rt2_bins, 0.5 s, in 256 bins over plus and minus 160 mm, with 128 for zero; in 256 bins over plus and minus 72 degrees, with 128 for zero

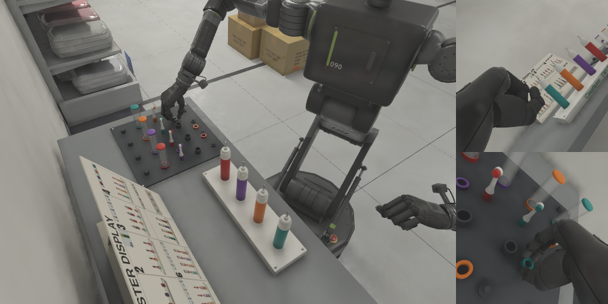R 318 -526 20, 1 0 -100, 94 -34 1, 13, tips 15 31 125, 24 58 126, 6 60 125, -10 41 59, -21 40 53. L 386 248 118, 55 -57 -61, -24 59 -77, 0, tips 35 -65 102, 21 -42 64, 6 -40 64, -10 -38 59, -22 -37 55. Base. Camera 916 159 741, -57 -40 -72, -59 80 2

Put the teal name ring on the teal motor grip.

0 128 128 140 128 128 128 253 128 128 128 128 128 128 128 128 128 128 128 128 128 128 128 128 128 128 128 128 128 255 128 128 128 128 128 128 128 128 128 128 128 128 128 128 128 128 128 128
